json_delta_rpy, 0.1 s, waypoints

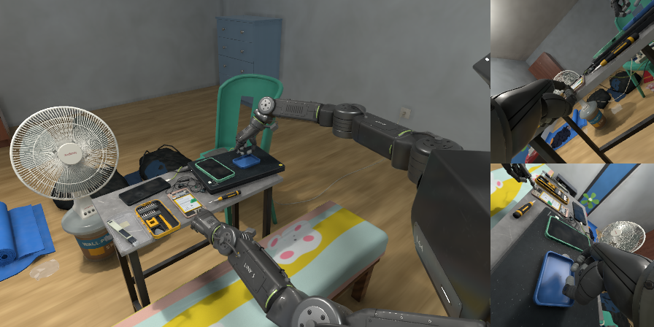R 543 -589 54, 0 0 -100, 93 38 0, 3, tips 14 28 90, 15 51 92, 6 36 60, -8 35 52, -18 33 47. L 629 -247 -16, 42 -41 -81, -58 56 -59, 0, tips 27 -66 79, 24 -90 103, 5 -34 54, -8 -31 50, -19 -32 46. Camera 416 414 602, 11 -86 -50, -99 -12 0

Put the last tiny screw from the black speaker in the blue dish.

{"right": {"position": {"x": -0.2, "y": -0.4, "z": 6.0}, "rotation": {"roll": 0.2, "pitch": 0.1, "yaw": 0.2}, "grip": 0.04, "thumb": {"thumb_x": 0.1, "thumb_y": -0.6, "thumb_z": 0.0}, "index": {"index_x": 0.1, "index_y": -0.4, "index_z": -0.1}, "middle": {"middle_x": 0.0, "middle_y": 0.9, "middle_z": 1.8}, "ring": {"ring_x": 0.0, "ring_y": -1.1, "ring_z": 2.3}, "little": {"little_x": 0.0, "little_y": 0.0, "little_z": 1.0}}, "left": {"position": {"x": 0.1, "y": 0.5, "z": -3.4}, "rotation": {"roll": 1.1, "pitch": 0.9, "yaw": -0.2}, "thumb": {"thumb_x": 0.9, "thumb_y": 0.4, "thumb_z": 0.5}, "index": {"index_x": -0.5, "index_y": 6.9, "index_z": 2.0}, "middle": {"middle_x": 0.0, "middle_y": 0.0, "middle_z": -0.1}, "ring": {"ring_x": -0.1, "ring_y": -0.2, "ring_z": -0.1}, "little": {"little_x": 0.5, "little_y": 0.2, "little_z": 0.5}}}
